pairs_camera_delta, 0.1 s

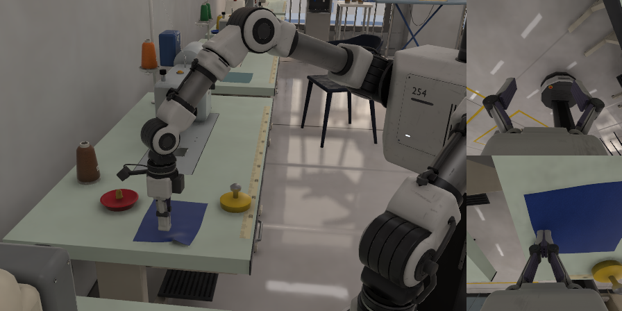R -160 160 1095, -1 92 39, 17 -38 91, 0. L 187 307 631, -1 91 41, -62 -33 71, 96. Camera 635, 1 -91 -41

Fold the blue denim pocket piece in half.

R: position x=+0 y=-14 z=+3 rotation rx=-2.5 ry=-0.2 rz=+0.3 | L: position x=+0 y=+1 z=+0 rotation rx=+0.0 ry=+0.0 rz=-0.1
